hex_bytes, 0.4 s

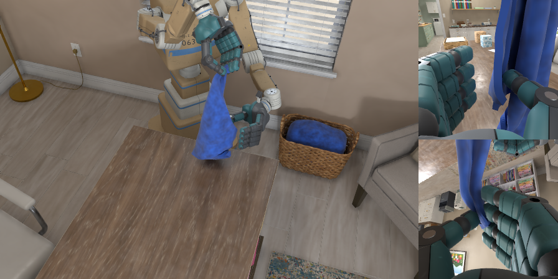R 63 830 1108, 41 74 -53, 78 3 63, 0, tips 0 -26 177, 43 0 182, 14 0 182, -14 0 182, -43 0 182. L 111 1137 1089, -62 -2 -79, -79 1 62, 45, tips 0 38 180, 43 -33 184, 14 -33 184, -14 -33 184, -43 -33 184. Camera 2145, 0 73 68, 100 0 0

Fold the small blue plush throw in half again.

800800800800800800FFF8008008008008008008008008008008008008008008007FB833801800800800CC38007C68008008557FF8008557FF8008557FF8008557FF
